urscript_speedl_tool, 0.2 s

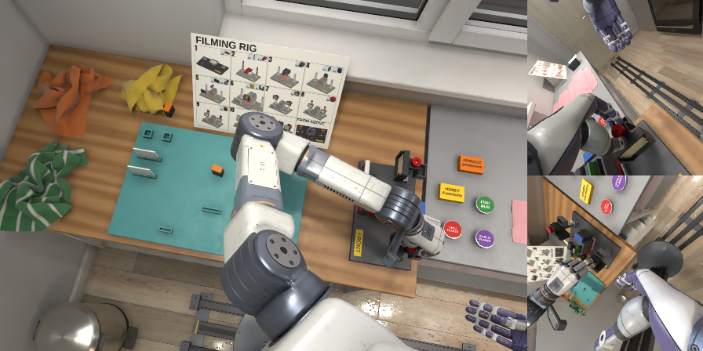R 455 860 -13, -94 -4 33, 4 97 24, 96, tips 15 -12 123, 21 106 124, 4 106 125, -13 107 122, -28 104 102. L 361 977 140, 0 100 0, -94 0 34, 19, tips 15 -28 126, 24 -62 126, 7 -63 127, -10 -41 66, -21 -40 59. Base. Camera 1139, 0 95 31, 100 0 0

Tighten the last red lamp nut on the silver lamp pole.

speedl(in_tool([0.000, 0.000, 0.000, 0.00, 0.00, 0.00]), a=5) # right
rq_move(0) # right
set_thumb([0.000, 0.000, 0.000]) # right
set_index([0.000, 0.000, 0.000]) # right
set_middle([0.000, 0.000, 0.000]) # right
set_ring([0.000, 0.000, 0.000]) # right
set_little([0.000, 0.000, 0.000]) # right
speedl(in_tool([0.000, 0.000, 0.000, 0.00, 0.00, 0.00]), a=5) # left
rq_move(252) # left
set_thumb([0.024, -0.158, -0.081]) # left
set_index([-0.012, 0.075, -0.032]) # left
set_middle([-0.004, 0.074, -0.037]) # left
set_ring([0.000, 0.001, -0.011]) # left
set_little([-0.001, 0.000, -0.010]) # left
set_base([0.000, 0.000, 0.00])
